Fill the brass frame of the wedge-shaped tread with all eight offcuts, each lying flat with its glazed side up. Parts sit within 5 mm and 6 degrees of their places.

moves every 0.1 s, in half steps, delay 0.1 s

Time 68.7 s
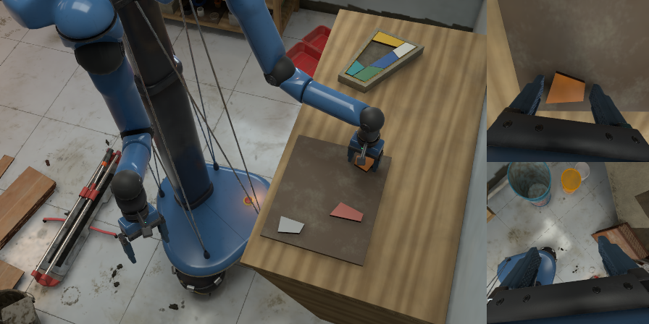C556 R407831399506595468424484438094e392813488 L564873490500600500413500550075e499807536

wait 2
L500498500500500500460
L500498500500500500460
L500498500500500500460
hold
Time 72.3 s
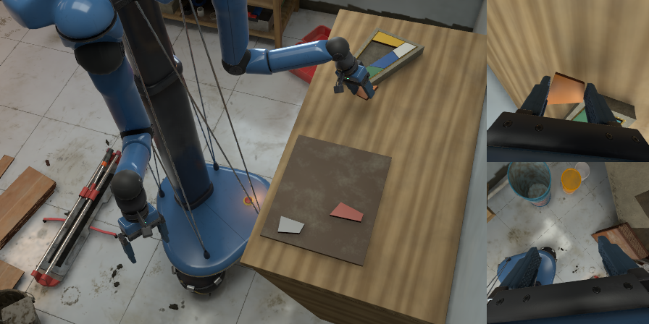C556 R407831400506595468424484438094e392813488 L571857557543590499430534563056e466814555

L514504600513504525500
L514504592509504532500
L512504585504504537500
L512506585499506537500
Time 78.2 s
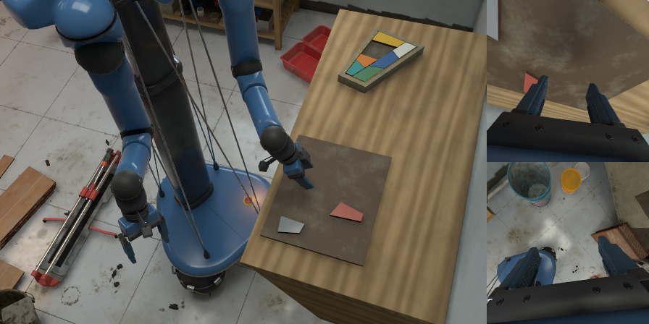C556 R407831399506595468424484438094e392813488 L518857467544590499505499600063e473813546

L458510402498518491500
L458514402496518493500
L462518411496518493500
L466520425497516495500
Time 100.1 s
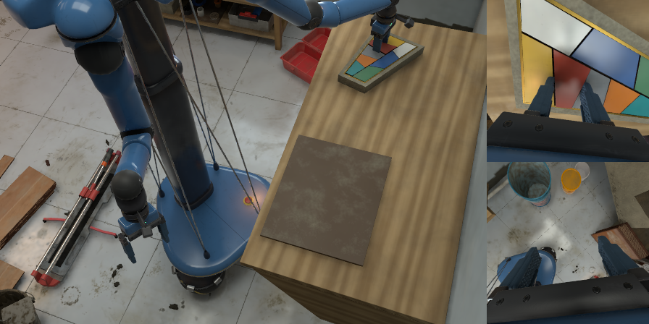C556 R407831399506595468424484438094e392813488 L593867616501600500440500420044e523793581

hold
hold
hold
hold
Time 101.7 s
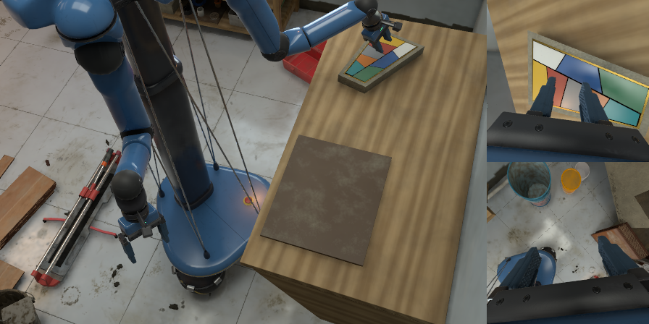C556 R407831400506595468424483438094e392813488 L592850598544588515439542432047e490811562

L498468410504520487500
L500468402502522494500
L501472398500522500500
L501474398498522506500
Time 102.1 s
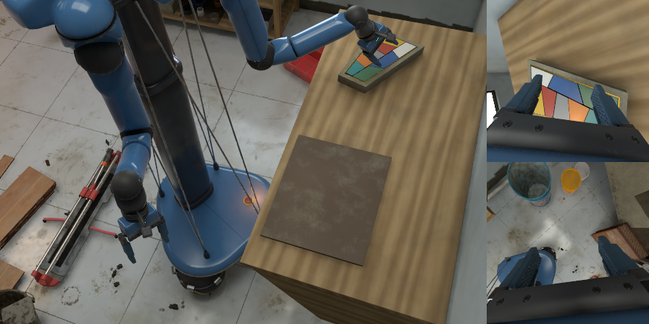C556 R407831399506595468424484438094e392813488 L592843578554584510434549443080e484813558

L499476399497522510500
L498480408498520506500
L496484422499518498500
L496488443500514494500
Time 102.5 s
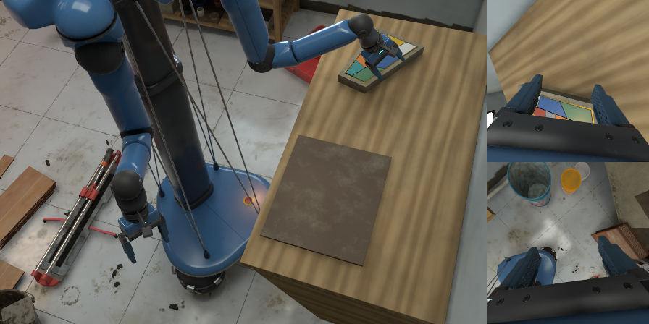C556 R407831400506595468424483438094e392813488 L592838557552586501424546454080e485813555

L499490462500510494500
L501494484499504496500
L501500496
hold
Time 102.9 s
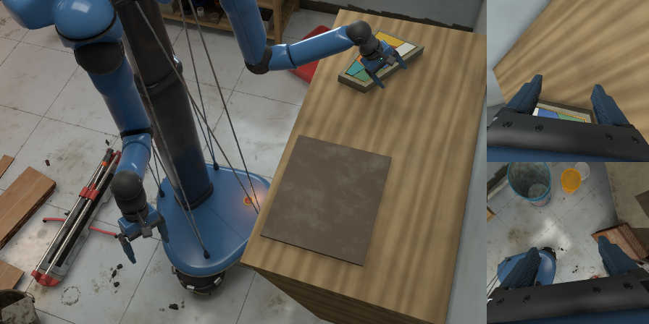C556 R407831399506595468424484438094e392813488 L591836550555584498424549458080e483813555

hold
hold
hold
hold
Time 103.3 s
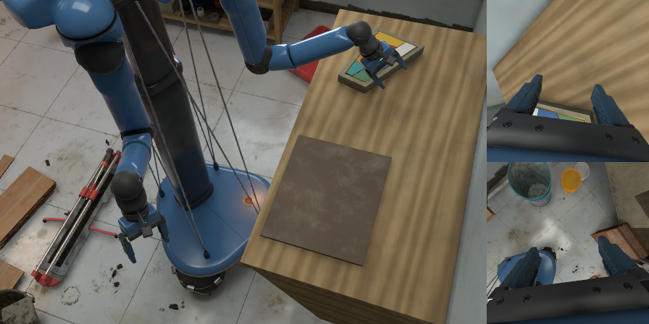C556 R407831399506595468424484438094e392813488 L591837550555584498424549458080e483813555

hold
hold
hold
hold
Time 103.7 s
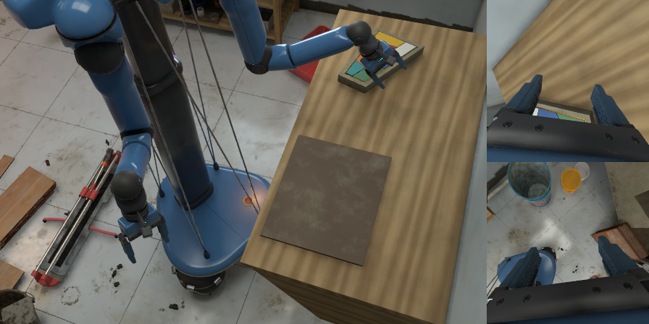C556 R407831400506595468424484438094e392813488 L591837550555584498424549458080e483813555

hold
hold
hold
hold
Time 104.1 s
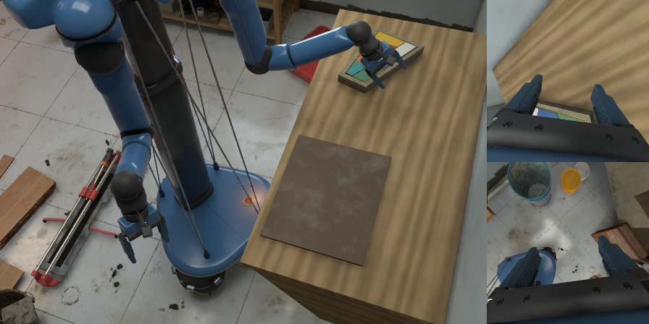C556 R407831400506595468424484438094e392813488 L591837550555584498424549458080e483813555

done
